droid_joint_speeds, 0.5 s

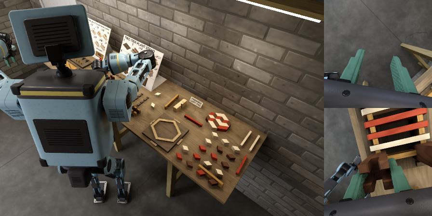R joints 112 25 -99 123 -103 72 -129, 372 -19 121, 16 20 -97, 77 -64 0, 36. L joints 120 60 -100 53 -100 89 -106, 537 647 204, 4 26 -97, 99 -15 0, 46. Torso joints 470. Base. Camera -680 -474 1076, 67 1 -74, 2 -100 0

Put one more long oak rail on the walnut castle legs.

[0.08, 0.02, 0.08, 0.03, 0.12, 0.06, -0.01, 0.58, 0.00, 0.00, 0.00, 0.01, 0.00, 0.00, 0.00, 0.58, 0.000, 0.000, 0.000, 0.000]
